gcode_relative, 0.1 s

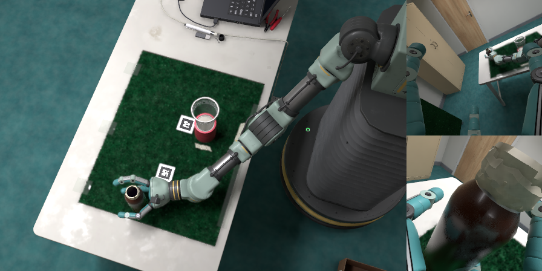R 550 -745 79, 38 -92 -7, -92 -39 0, 96, tips 0 -57 147, 48 28 147, -48 28 147. L 429 54 555, 16 -97 -16, -99 -16 -1, 142, tips 0 82 147, 71 -41 147, -71 -41 147. Camera 811 -389 1498, -35 -12 -93, -31 95 -1

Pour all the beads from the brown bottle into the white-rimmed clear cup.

T1 G91 G1 X0.1 Y-0.5 Z-0.3 A0.0 B0.0 C0.0 S79.7
T1 M100 (thumb) 0.0 2.4 0.0
T1 M100 (index) -2.9 -1.7 0.0
T1 M100 (middle) 2.9 -1.7 0.0
